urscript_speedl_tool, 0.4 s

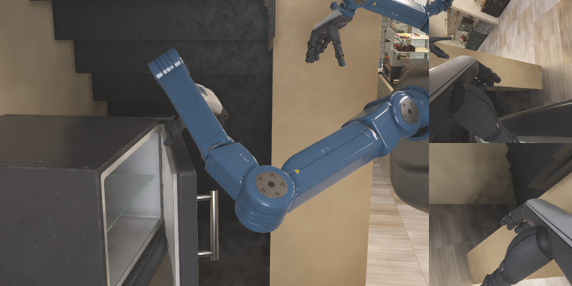R 415 254 2213, 0 100 0, -58 0 81, 136, tips 21 -15 175, 30 148 177, 6 149 178, -18 150 173, -40 147 146. L -61 403 1632, -25 84 47, -87 1 -49, 136, tips 21 15 175, 30 -147 178, 5 -149 178, -18 -149 173, -39 -142 148. Camera 1945, 0 25 97, 100 1 0

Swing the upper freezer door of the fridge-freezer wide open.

speedl(in_tool([-0.001, 0.003, 0.001, 0.00, 0.00, 0.00]), a=5) # right
rq_move(0) # right
set_thumb([0.000, 0.000, 0.000]) # right
set_index([0.000, 0.000, 0.000]) # right
set_middle([0.000, 0.000, 0.000]) # right
set_ring([0.000, 0.000, 0.000]) # right
set_little([0.000, 0.000, 0.000]) # right
speedl(in_tool([0.005, 0.002, 0.165, 0.09, 0.11, 0.16]), a=5) # left
rq_move(0) # left
set_thumb([0.000, 0.000, 0.000]) # left
set_index([0.000, 0.000, 0.000]) # left
set_middle([0.000, 0.000, 0.000]) # left
set_ring([0.000, 0.000, 0.000]) # left
set_little([0.000, 0.000, 0.000]) # left
